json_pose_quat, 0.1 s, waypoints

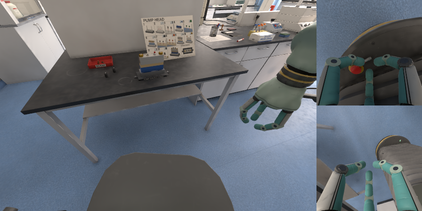R 345 -290 930, 0 0 -100, -77 64 0, 21, tips 0 -18 147, 16 10 146, -16 9 147. L -29 213 277, 0 -3 -100, 100 3 0, 25, tips 0 20 133, 18 -10 133, -18 -10 133. Base. Head 3 45. Camera 103 4 1225, 70 4 -71, 5 -100 0
{"right": {"position": [0.345, -0.290, 0.930], "rotation": [0.000, 0.422, -0.907, 0.001], "gripper": 0.021, "thumb": [0.000, -0.018, 0.147], "index": [0.016, 0.010, 0.146], "middle": [-0.016, 0.009, 0.147]}, "left": {"position": [-0.029, 0.213, 0.277], "rotation": [0.010, 0.695, 0.718, -0.012], "gripper": 0.025, "thumb": [0.000, 0.020, 0.133], "index": [0.018, -0.010, 0.133], "middle": [-0.018, -0.010, 0.133]}, "base": [0.000, 0.000, 0.000], "head": [0.053, 0.785]}

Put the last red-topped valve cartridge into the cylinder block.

{"right": {"position": [0.345, -0.289, 0.930], "rotation": [0.001, 0.422, -0.907, 0.002], "gripper": 0.020, "thumb": [0.000, -0.018, 0.146], "middle": [-0.016, 0.008, 0.146]}, "left": {"position": [-0.029, 0.213, 0.267]}, "base": [-0.001, 0.000, 0.000], "head": [0.056, 0.786]}
